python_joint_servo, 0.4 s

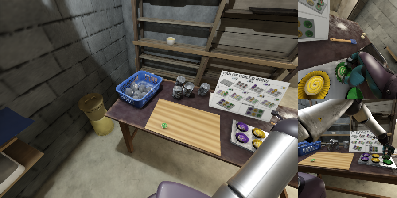R joints 30 64 -12 55 -10 28 33, 637 -452 50, 0 0 -100, 53 -85 0, 36, tips 15 21 125, 23 73 126, 6 73 126, -10 40 66, -21 39 60. Torso joints 705. Camera 19 181 744, 66 26 -70, 36 -93 0
arm.servo_j([0.531, 1.114, -0.205, 0.968, -0.168, 0.482, 0.578])
arm.gripper.move(0.036)
arm.move_thumb(0.015, 0.021, 0.125)
arm.move_index(0.023, 0.073, 0.126)
arm.move_middle(0.006, 0.073, 0.126)
arm.move_ring(-0.010, 0.040, 0.066)
arm.move_little(-0.021, 0.039, 0.060)
torso.move(0.705)

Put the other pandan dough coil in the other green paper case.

arm.servo_j([0.531, 1.097, -0.204, 0.974, -0.167, 0.492, 0.573])
arm.gripper.move(0.044)
arm.move_thumb(0.015, 0.015, 0.125)
arm.move_index(0.023, 0.079, 0.126)
arm.move_middle(0.006, 0.079, 0.126)
